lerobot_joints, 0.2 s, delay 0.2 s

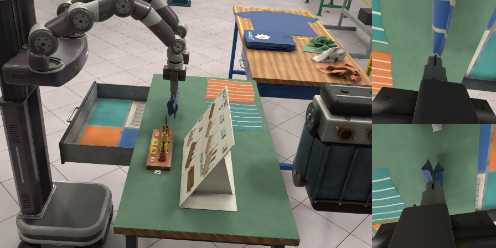R joints -16 60 -1 76 0 45 109, 552 -49 963, 0 0 -100, -100 5 0, 2. L joints -6 58 2 77 0 44 -87, 561 141 962, 0 0 -100, -100 5 0, 2. Torso joints 799. Base. Camera 594 -1616 1732, 1 86 -51, 100 2 6
{"right_j1.pos": -15.9, "right_j2.pos": 59.7, "right_j3.pos": -0.8, "right_j4.pos": 76.0, "right_j5.pos": 0.0, "right_j6.pos": 44.7, "right_j7.pos": 108.8, "right_grip.pos": 3, "left_j1.pos": -5.6, "left_j2.pos": 57.6, "left_j3.pos": 1.6, "left_j4.pos": 77.1, "left_j5.pos": -0.1, "left_j6.pos": 43.6, "left_j7.pos": -87.1, "left_grip.pos": 2, "t1.pos": 798.5, "forward.pos": 0.0, "left.pos": 0.0, "turn_left.pos": 0.0}

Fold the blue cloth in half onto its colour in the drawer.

{"right_j1.pos": -15.4, "right_j2.pos": 53.4, "right_j3.pos": 2.6, "right_j4.pos": 85.2, "right_j5.pos": -0.1, "right_j6.pos": 38.4, "right_j7.pos": 108.3, "right_grip.pos": 0, "left_j1.pos": -7.3, "left_j2.pos": 52.2, "left_j3.pos": 4.5, "left_j4.pos": 84.8, "left_j5.pos": -0.2, "left_j6.pos": 38.3, "left_j7.pos": -85.3, "left_grip.pos": 0, "t1.pos": 798.5, "forward.pos": 0.0, "left.pos": -0.1, "turn_left.pos": 0.0}
